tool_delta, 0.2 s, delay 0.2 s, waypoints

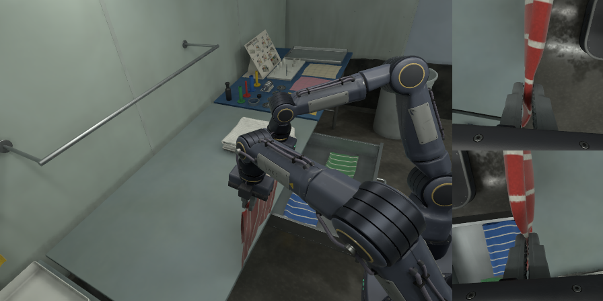R 88 614 689, -12 99 7, -87 -14 48, 3. L -2 613 526, -12 99 7, 87 14 -47, 10. Base. Camera 1772, -7 61 79, 99 11 0

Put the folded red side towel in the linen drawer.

R500501500501499500497 L500499500499500501496 B456404501
